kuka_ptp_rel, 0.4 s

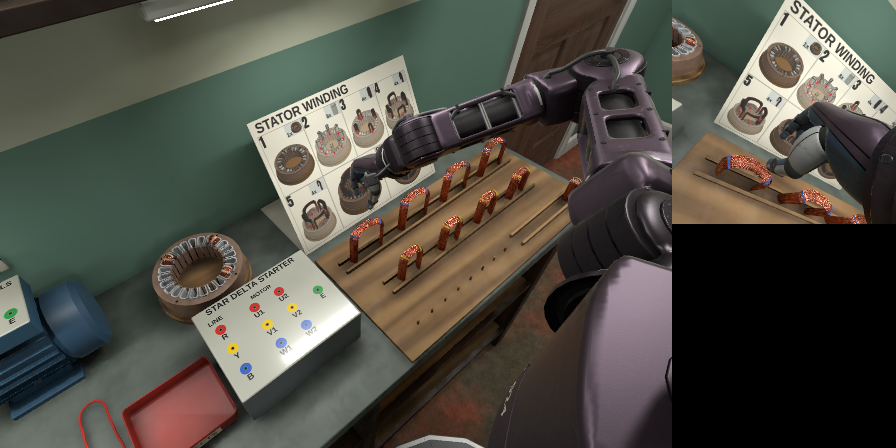R joints 112 86 -127 127 44 -64 85, 424 -349 151, 5 8 -100, 87 -49 0, 20, tips 12 17 105, 13 62 105, 5 37 62, -8 34 55, -18 33 50. Torso joints 678. Base. Camera 196 145 674, 34 -58 -74, -88 -47 -4

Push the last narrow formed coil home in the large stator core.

PTP_REL {A1 -1.73, A2 16.82, A3 4.67, A4 2.67, A5 0.58, A6 0.43, A7 -22.45}
SET_torso({t1 8.5})
